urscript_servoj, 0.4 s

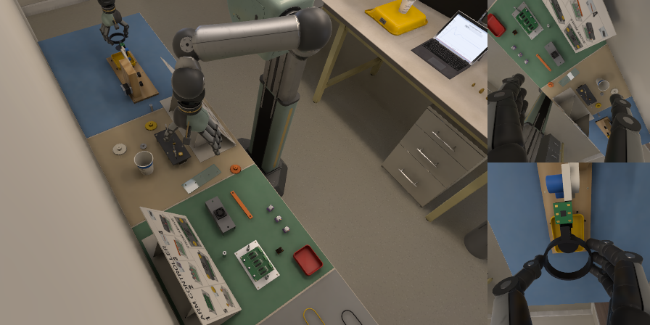R joints 79 72 -96 70 -74 2 89, 479 -595 1032, 0 1 -100, 100 0 0, 70, tips 0 -46 145, 23 35 147, 0 42 146, -23 37 147. L joints 144 36 -144 85 -79 42 -96, 559 363 1364, 0 0 -100, 77 -63 0, 126, tips 0 76 145, 23 -74 147, 0 -74 147, -23 -74 147. Torso joints 937. Base. Camera 801 884 2160, -35 -41 -84, -83 54 8
servoj([1.3783, 1.2486, -1.6679, 1.2286, -1.2831, 0.0409, 1.5553]) # right
rq_move(114) # right
set_thumb([0.000, -0.046, 0.145]) # right
set_index([0.023, 0.035, 0.147]) # right
set_middle([0.000, 0.042, 0.146]) # right
set_ring([-0.023, 0.037, 0.147]) # right
servoj([2.5166, 0.6209, -2.5112, 1.4917, -1.3716, 0.7387, -1.6694]) # left
rq_move(0) # left
set_thumb([0.000, 0.076, 0.145]) # left
set_index([0.023, -0.074, 0.147]) # left
set_middle([0.000, -0.074, 0.147]) # left
set_ring([-0.023, -0.074, 0.147]) # left
set_torso([0.937])
set_base([0.000, 0.000, 0.0000])

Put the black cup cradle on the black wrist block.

servoj([1.3772, 1.2518, -1.6676, 1.2275, -1.2820, 0.0414, 1.5517]) # right
rq_move(144) # right
set_thumb([0.000, -0.034, 0.144]) # right
set_index([0.023, 0.032, 0.146]) # right
set_middle([0.000, 0.032, 0.146]) # right
set_ring([-0.023, 0.032, 0.146]) # right
set_base([0.000, 0.000, 0.0002])
